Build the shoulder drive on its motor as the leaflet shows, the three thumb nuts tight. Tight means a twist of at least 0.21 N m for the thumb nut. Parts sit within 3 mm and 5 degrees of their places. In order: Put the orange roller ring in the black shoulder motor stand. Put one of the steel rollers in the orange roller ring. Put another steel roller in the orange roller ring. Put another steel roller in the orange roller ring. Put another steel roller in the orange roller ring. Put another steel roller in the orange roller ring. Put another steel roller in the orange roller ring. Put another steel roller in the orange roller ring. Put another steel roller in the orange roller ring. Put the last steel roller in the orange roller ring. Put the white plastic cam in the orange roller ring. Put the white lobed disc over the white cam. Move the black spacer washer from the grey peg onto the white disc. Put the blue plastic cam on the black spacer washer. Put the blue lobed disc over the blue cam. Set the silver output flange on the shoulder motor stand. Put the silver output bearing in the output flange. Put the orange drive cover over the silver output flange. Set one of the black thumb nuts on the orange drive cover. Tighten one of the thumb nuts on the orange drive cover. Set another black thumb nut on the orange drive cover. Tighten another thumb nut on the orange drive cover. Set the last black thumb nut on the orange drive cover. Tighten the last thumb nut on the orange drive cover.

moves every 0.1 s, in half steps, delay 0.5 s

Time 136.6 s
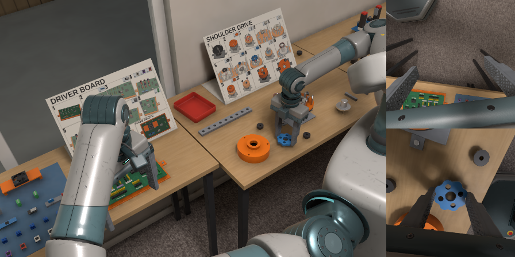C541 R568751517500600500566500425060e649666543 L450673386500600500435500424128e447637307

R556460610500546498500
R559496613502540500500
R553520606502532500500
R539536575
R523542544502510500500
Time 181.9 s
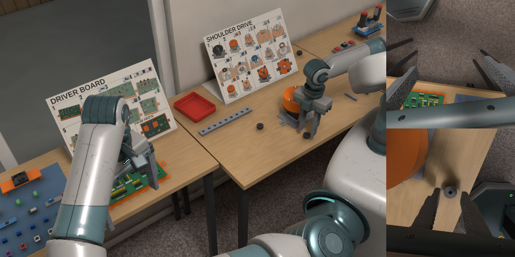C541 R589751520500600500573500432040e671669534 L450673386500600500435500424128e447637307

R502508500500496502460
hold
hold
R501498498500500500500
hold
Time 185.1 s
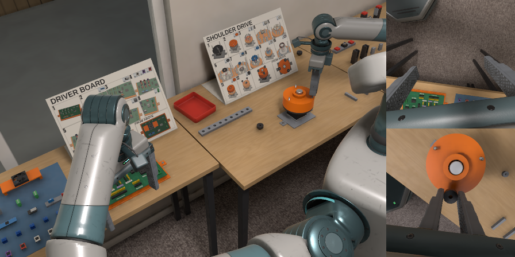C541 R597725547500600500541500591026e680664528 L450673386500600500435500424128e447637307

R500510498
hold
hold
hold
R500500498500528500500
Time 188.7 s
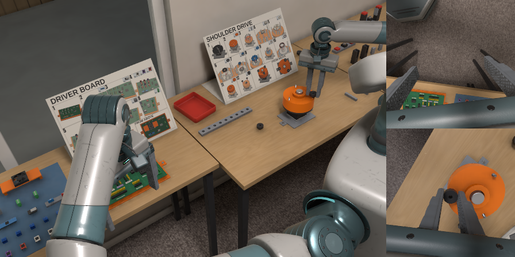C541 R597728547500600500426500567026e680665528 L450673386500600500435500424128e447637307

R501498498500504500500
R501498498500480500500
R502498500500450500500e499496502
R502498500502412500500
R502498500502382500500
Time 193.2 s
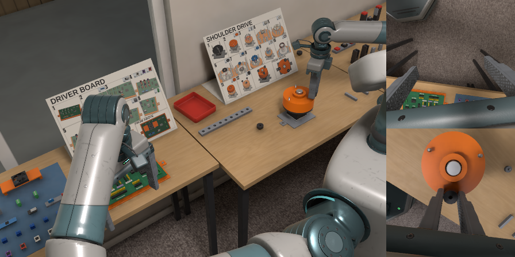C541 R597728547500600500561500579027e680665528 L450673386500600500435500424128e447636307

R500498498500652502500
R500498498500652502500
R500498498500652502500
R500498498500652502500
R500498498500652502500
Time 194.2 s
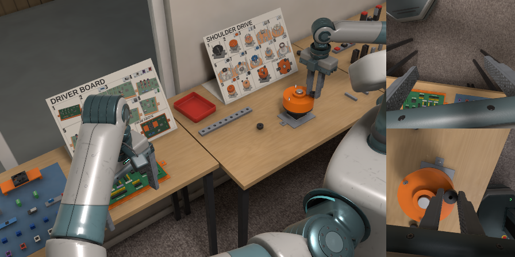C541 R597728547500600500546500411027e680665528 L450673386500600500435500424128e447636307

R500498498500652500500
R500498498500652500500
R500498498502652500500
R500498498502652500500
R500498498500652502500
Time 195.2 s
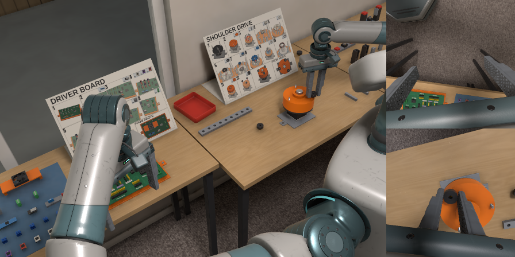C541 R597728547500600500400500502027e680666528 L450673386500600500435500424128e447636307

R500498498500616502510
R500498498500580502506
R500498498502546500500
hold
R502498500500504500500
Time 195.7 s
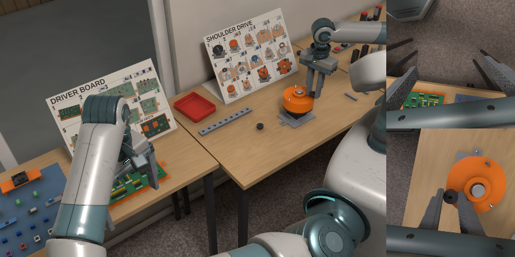C541 R597728547500600500449500586027e680666528 L450673386500600500435500424128e447636307

R502498500500480500500
R502498500500450500500
R501498498500412500500
R501498498500382500500
R501498498500362500500
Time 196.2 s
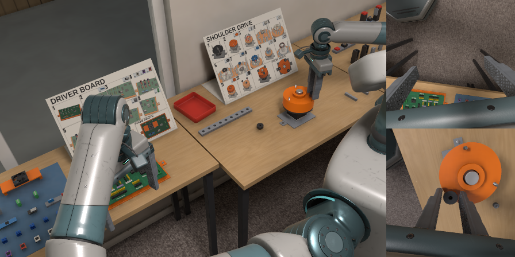C541 R597728547500600500482500598033e680666528 L450673386500600500435500424128e447636307

R499498496500352500500
R494498493500348500500e497498503
R497498497500348500500e497494503 Le500498500
R499498496500348500500
R497498497500346500500
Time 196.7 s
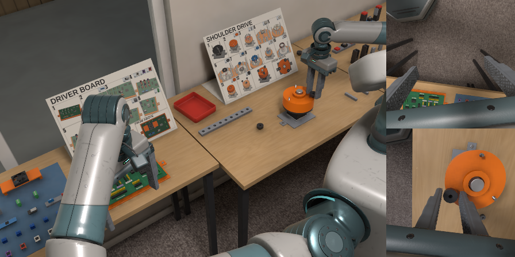C541 R598728547500600500433500574033e680666528 L451672386500600500435500424128e447636307

R498500490498344499500
R499498496500346498500
R501498498500348498500
R502498500500348500500
R502498500500348500500
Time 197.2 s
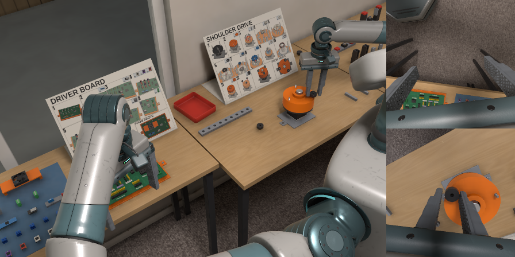C541 R597728547499600500402500481033e680665528 L451673386500600500435500424128e447636307

R502498500500348500500
R501498498502348500500
R501498498502348500500
R501498498502348500500
R501498498502348500500
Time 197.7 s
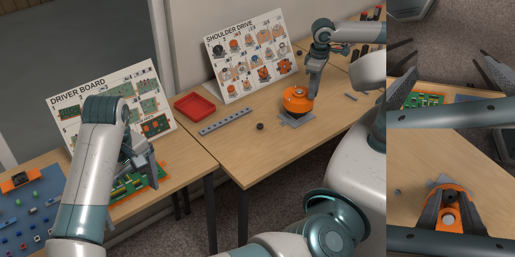C541 R597728547500600500466500406033e680665528 L450673386500600500435500424128e447636307

R500498498500348500500
R495498495500346500500
R497496497500346498500
R500496498500346498500
R499498496500346500500
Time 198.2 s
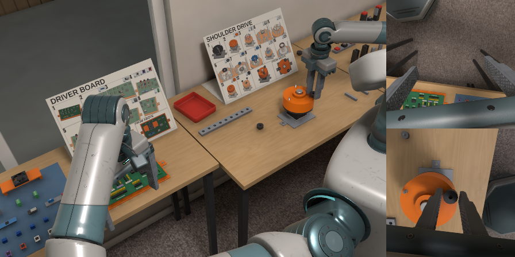C541 R598728547500600500563500422033e681665528 L450673386500600500435500424128e447636307

R496498491498346500500
R499498496500348500500
R501498498500360500500
R502498500500378500487
R502498500500410500500
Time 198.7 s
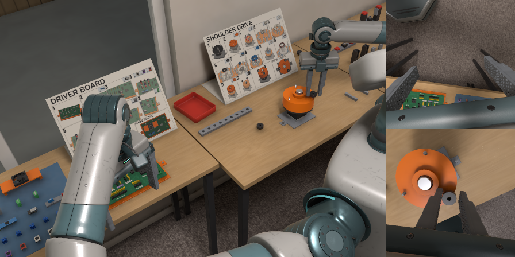C541 R598728547500600500599500515033e680665528 L450673386500600500435500424128e447636307

hold
R501498498500476500500
R501498498500492500492
hold
hold
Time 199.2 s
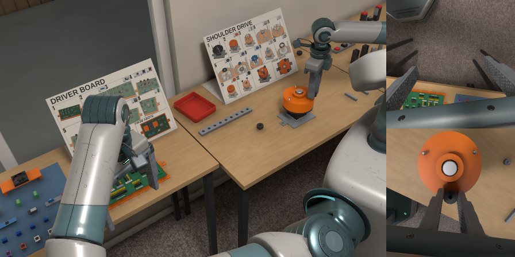C541 R597728547500600500550500587027e680665528 L450673386500600500435500424128e447636307

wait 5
R503498497500528500500
R503498497500558500500
R503498497500596500500
R503498497500622500500
R501498498500642502500
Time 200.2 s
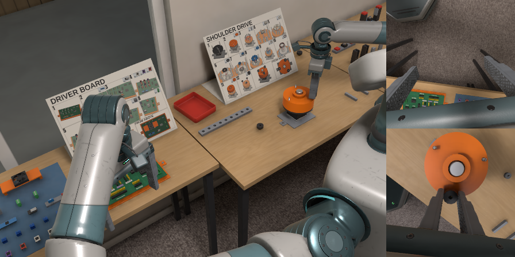C541 R597728547500600500540500591027e680665528 L450673386500600500435500424128e447636307

R501498498500650502500
R501498498500652502500
R501498498500652502500
R501498498500652502500
R501498498500652502500
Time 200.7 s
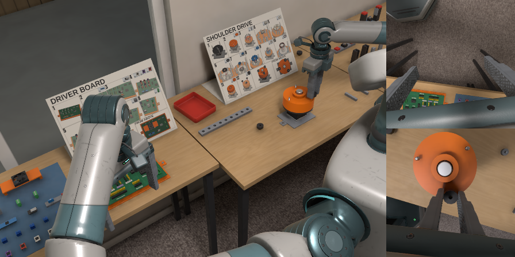C541 R597728547500600500585500553027e680665528 L450673386500600500435500424128e447636307

R501498498500652502500
R501498498500652502500
R501498498500654502500
R501498498500654502500
R501498498500654502500
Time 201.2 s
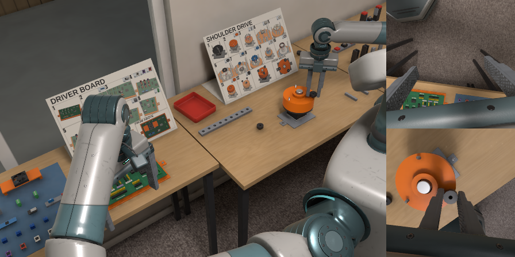C541 R597728547500600500589500454027e680666528 L450673386500600500435500424128e447636307

R501498498500652502500
R501498498500652502500
R501498498500652502500
R501498498500652500500
R501498498500652500500
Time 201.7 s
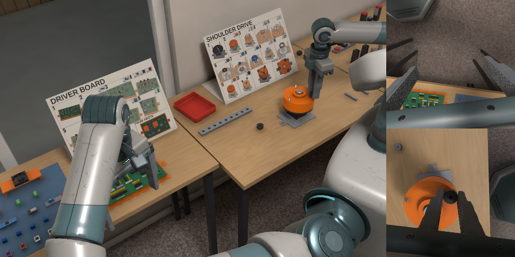C541 R597728547500600500506500400027e680666528 L450673386500600500435500424128e447636307

R501498498500652500500
R501498498500652502500
R501498498500652502500
R502498500500654502500
R502498500500654502500
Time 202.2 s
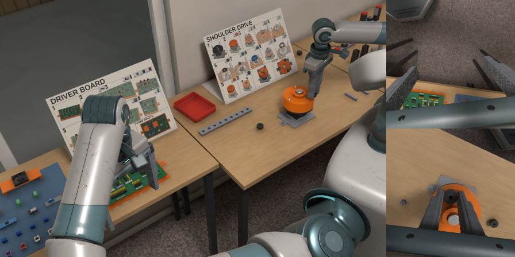C541 R597728547500600500418500443027e680666528 L450673386500600500435500424128e447636307

R502498500500654502500
R502498500500652502500
R502498500500636502500
R501498498500616502510
R501498498500580502507
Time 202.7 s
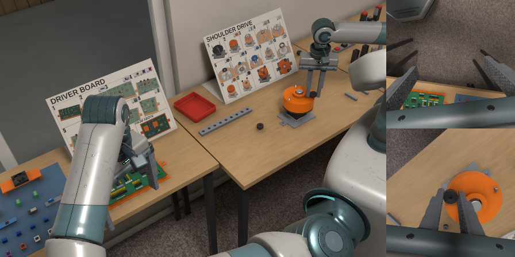C541 R597728547500600500409500542027e680666528 L450673386500600500435500424128e447636307

R501498498500546500500
R501498498500520500500
R502500500500504500500
R502498500502480500500
R502498500502450500500
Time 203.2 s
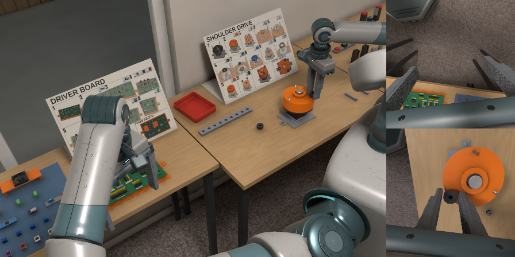C541 R597728547500600500474500597034e680666528 L450673386500600500435500424128e447636307

R501498498500414500500
R500498498500382500500
R500498498500362500500
R500498498500352500500
R494498493500348500500
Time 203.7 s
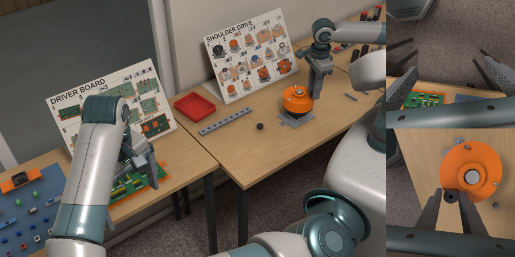C541 R598728547500600500474500596034e680666528 L450673386500600500435500424128e447636307

R499496496500348498500
R501498498500348498500
R499498496500348500500
R498500490498346499500
R499500494500346498500e497496503 Le500500502
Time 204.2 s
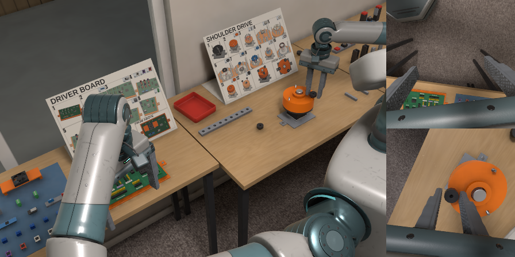C541 R598729547500600500409500541034e680666528 L450673386500600500435500424128e447636307

R501498498500346500500
R502498500500344500500
R502498500500338500500
R501498498502340500500
R500498498502346500500
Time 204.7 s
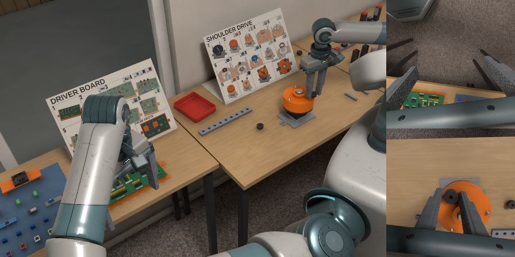C541 R597729547500600500417500444034e680666528 L450673385500600500435500424128e447636307

R501498498502346500500
R501496498500348500500
R501496498500348498500
R502496500500348498500
R497498497500346500500
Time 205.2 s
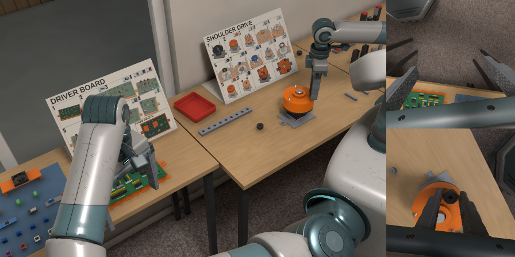C541 R597729547500600500507500400034e680665528 L450673386500600500435500424128e447636307

R500498498500348500500
R500498498500348500500
R500498498500348500500
R496500493500346500500
R499498496500346500500
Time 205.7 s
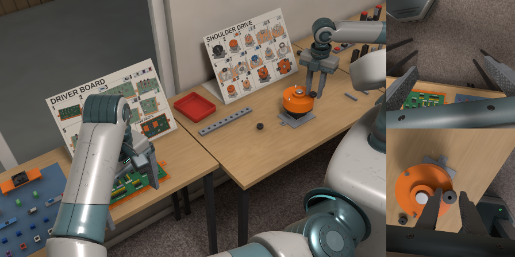C541 R598728547500600500589500455034e680665528 L450673386500600500435500424128e447636307

R501498498500358500500
R501498498500378500486
R502498500500412500500
R501498498500448500500
hold
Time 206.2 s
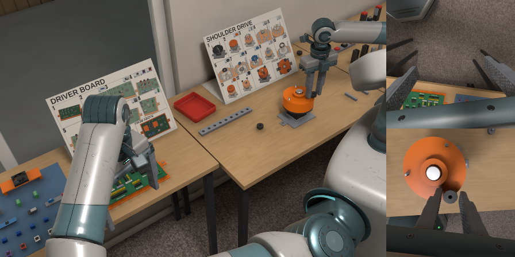C541 R597728547500600500585500553034e680666528 L450673386500600500435500424128e447636307

R501498498500492500492
hold
hold
R501498498500504500500
R501498498500528500500
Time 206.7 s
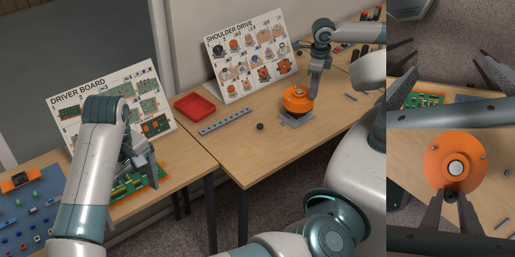C541 R597728547500600500541500591027e680665528 L450673386500600500435500424128e447636307

R501498498500556500500
R501498498500594500500
R501498498500622500500
R501498498500640502500
R501498498500648502500
R501498498500652502500
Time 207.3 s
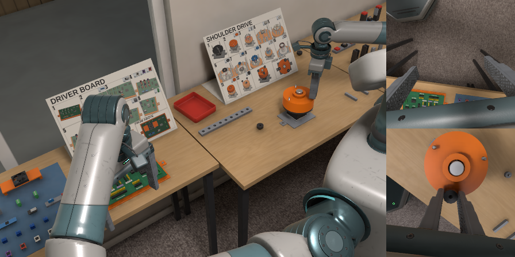C541 R597728547500600500547500589027e680665528 L450673386500600500435500424128e447636307

R502498500500652502500
R502498500500652502500
R502498500500652502500
R502498500500652502500
R502498500500654502500
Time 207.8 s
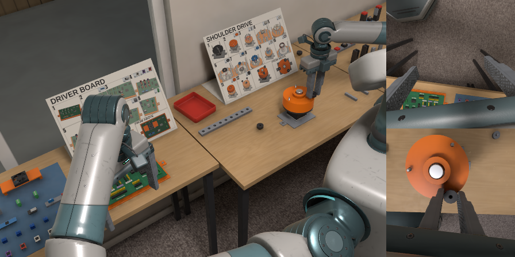C541 R597728547500600500597500524027e680666528 L450673386500600500435500424128e447636307

R501498498500654502500
R501498498500654500500
R501498498500652500500
R503498497500652500500
R503498497500652500500
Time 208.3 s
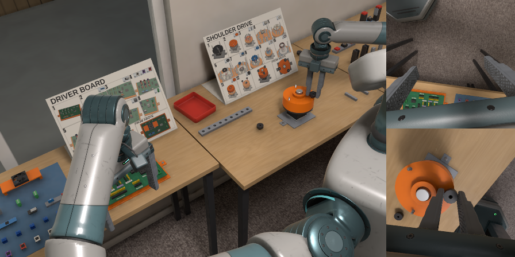C541 R597728547500600500571500429027e680666528 L450673386500600500435500424128e447636306

R503498497500652502500
R503498497500652502500
R503498497500652502500
R503498497500652500500
R503498497498652500500
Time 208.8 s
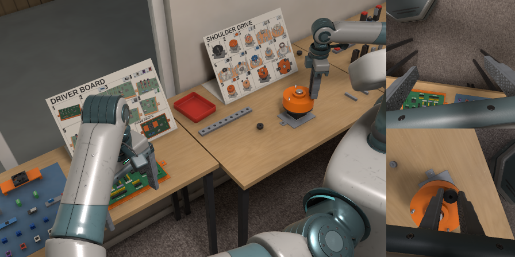C541 R597728547500600500475500403027e680666528 L450673386500600500435500424128e447636307

R501498498498652500500
R501498498499654502500
R501498498500654502500
R501498498500654502500
R501498498500650502500
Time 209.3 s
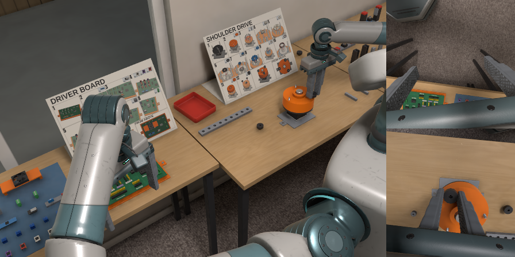C541 R597728547500600501404500471027e680666528 L450673386500600500435500424128e447636306

R501498498500636502500
R501498498500616502510
R501498498500582502506e500494502
hold
R500498498500498500500
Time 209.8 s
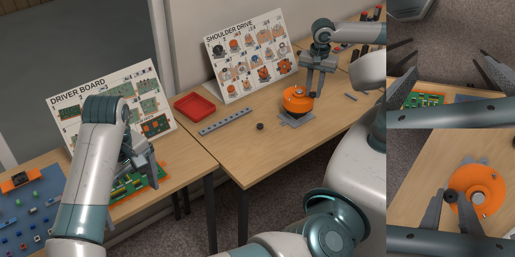C541 R597729547500600500426500568027e680666528 L450673386500600500435500424128e447636307

R501500498500456500500
R501498498500414500500
R501498498500382500500
R501496498500362500500
R500498498500352500500
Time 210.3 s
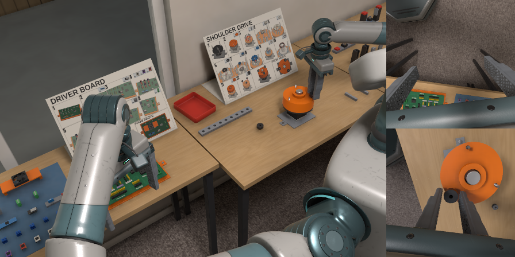C541 R598728547500600500481500598033e680665528 L450673386500600500435500424128e447635306

R497498497500348500500
R500498498500348500500
R502498500502348500500
R500498498500348500500
R498498490500346498500
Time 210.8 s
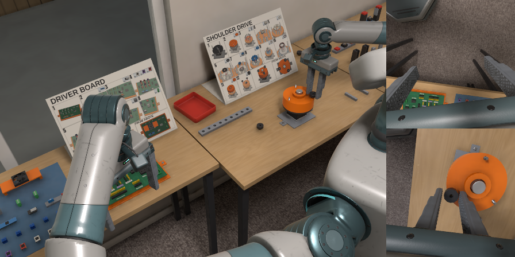C541 R598728547500600500426500567033e680665528 L450673386500600500435500424128e447635306

R499498494500346498500
R501498498500346498500
R502498500500346500500
R502498500500348500500
R501498498500348500500
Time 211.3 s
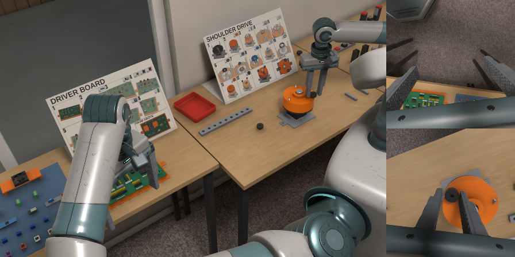C541 R598729547500600500404500471033e680665528 L450673386500600500435500424128e447635306

R501498498502348500500
R501498498502348500500
R502498500502348500500
R501498498500348500500
R500498498500348500500
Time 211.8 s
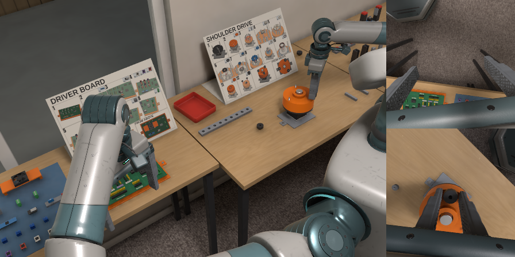C541 R597728547500600500476500403033e680666528 L450673386500600500435500424128e447635306

R497498497500346500500
R500498498500348500500
R501498498500348500500
R500498498500348500500
R498498492500346500500
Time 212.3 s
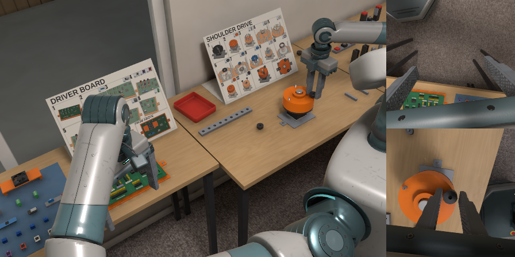C541 R598728547500600500571500429033e680666528 L450673386500600500435500424128e447635306

R499498496500346500500
R501496498500358500500
R501498498500378500487
R502498500500412500500
R502498500500448500500
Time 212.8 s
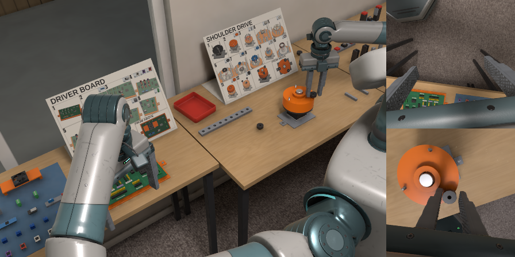C541 R598728547500600500597500524033e680666528 L450673386500600500435500424128e447635306

hold
hold
R500498498500498500492
hold
hold
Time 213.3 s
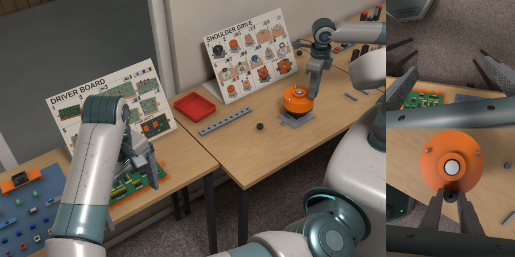C541 R598728547500600500546500589027e680666528 L450673386500600500435500424128e447635306

hold
hold
hold
hold
hold
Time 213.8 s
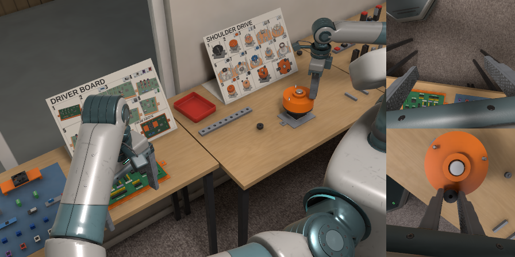C541 R598728547500600500541500591027e680666528 L450673386500600500435500424128e447635306

R500498498500526500490
R500498498500558500500
R500498498500596500500
R500498498500624502500
R500498498500642502500
R500498498500650502500
R500498500500652502500
R500498500500652502500
R500498500500652502500
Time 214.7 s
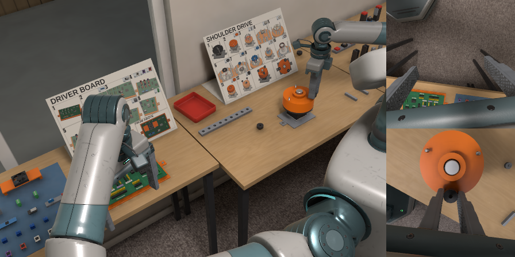C541 R597728547500600500567500574027e680666528 L450673386500600500435500424128e447635306

R500498500502652501500
R500498500502652501500
R500498500502654501500
R500498500502654501500
R502498500502654501500
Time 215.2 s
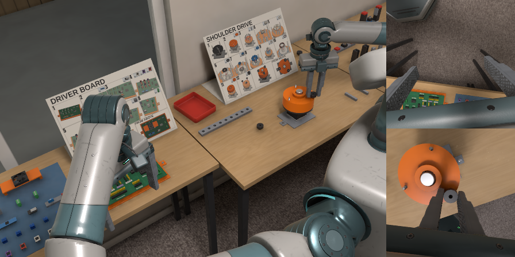C541 R597728547500600500599500483027e680666528 L450673386500600500435500424128e447635306

R501498498502652501500
R501498498502652501500
R501498498500652500500
R501498498500654500500
R501498498500654500500
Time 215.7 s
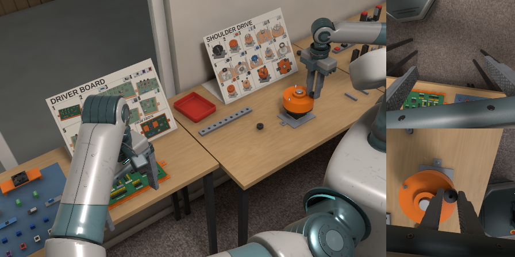C541 R597728547500600500536500407027e680667528 L450673386500600500435500424128e447635306

R501498498500648500500
R501498498500626500500
R501498498500600500500
R501498498500580500500
R501498496500566500500
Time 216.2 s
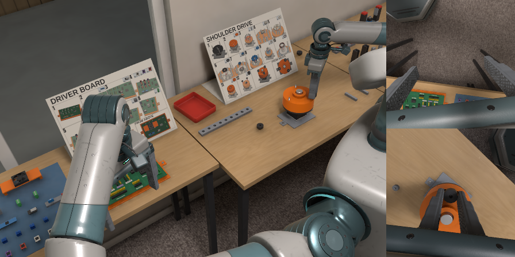C541 R597728547500600500438500422027e680667528 L450673386500600500435500424128e447635306

R501498496500546500500
hold
R499498496500512500500
hold
hold
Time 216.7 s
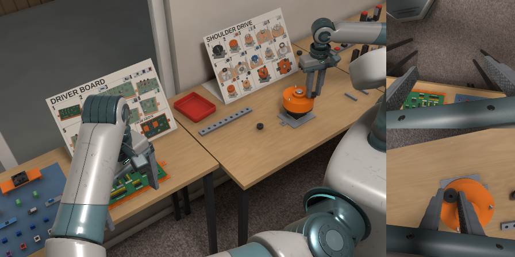C541 R597728547500600500401500486027e680667528 L450673386500600500435500424128e447635306

hold
R499498496500528502500
R501498496500554502500
R501498496500578502500
R499498496500588502500
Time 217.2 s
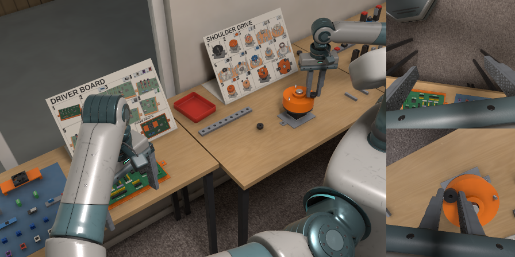C541 R597728547500600500400500503027e680667528 L450673386500600500435500424128e447635306

R499498496500592502500
R499498496500588502500
R499498496500566502500
R500498498500540500500
hold
